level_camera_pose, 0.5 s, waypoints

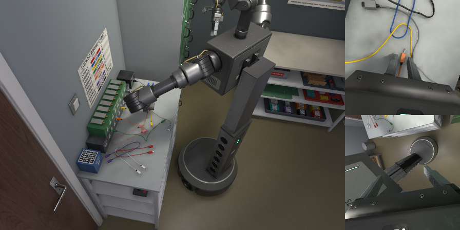R 310 869 1414, -8 83 -55, 3 55 83, 110. L -122 1317 1126, 3 91 42, 100 0 -6, 26. Base. Camera 1348, 3 77 63, 100 -5 0
R577717604492583445503555583110 L469829532503591542600500494026 B500500500

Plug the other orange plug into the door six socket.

L470832531
